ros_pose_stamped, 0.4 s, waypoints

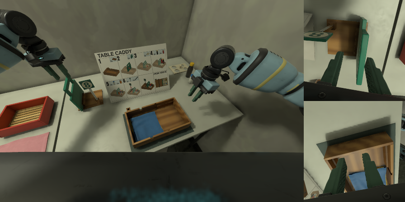R 475 -206 148, -8 23 -97, -95 -32 0, 28. L 536 432 227, 1 -1 -100, -22 98 -1, 38. Base. Head 0 52. Camera 141 0 538, 62 0 -79, 0 -100 0
right_pose: {position: {x: 0.4746, y: -0.2065, z: 0.1476}, orientation: {x: -0.807, y: 0.578, z: 0.101, w: 0.070}}
right_gripper: {position: 0.0282}
left_pose: {position: {x: 0.5356, y: 0.4320, z: 0.2268}, orientation: {x: -0.109, y: 0.994, z: -0.007, w: 0.002}}
left_gripper: {position: 0.0379}
base: {forward: 0.0000, left: 0.0000, turn_left: 0.000}
head: {pan: 0.001, tilt: 0.907}

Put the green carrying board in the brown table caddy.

right_pose: {position: {x: 0.4706, y: -0.2203, z: 0.1461}, orientation: {x: -0.814, y: 0.568, z: 0.101, w: 0.069}}
right_gripper: {position: 0.0312}
left_pose: {position: {x: 0.5517, y: 0.4545, z: 0.2152}, orientation: {x: -0.172, y: 0.985, z: 0.001, w: -0.001}}
left_gripper: {position: 0.0335}
base: {forward: 0.0000, left: -0.0001, turn_left: 0.000}
